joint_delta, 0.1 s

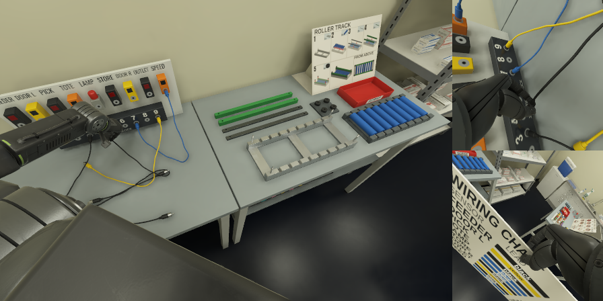R joints 41 113 -43 65 109 -71 -7, 288 -726 1273, -16 11 -98, 83 -52 -19, 0, tips 12 33 104, 18 43 105, 3 43 104, -11 41 102, -23 41 92. L joints -18 73 -1 86 48 -48 -11, 385 616 943, -23 52 -82, -93 11 34, 1, tips 11 -30 105, 14 -50 106, 6 -37 53, -8 -36 47, -18 -35 43. Torso joints 872. Base. Head 23 54. Camera 119 27 1532, 53 23 -81, 39 -92 0

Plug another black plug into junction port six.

R500501501501500499500500t501529483i498478487m501494497r502495498l500500500 L442549527511663566321499t503484494i502516494m500500500r500500500l500500500 B500500500
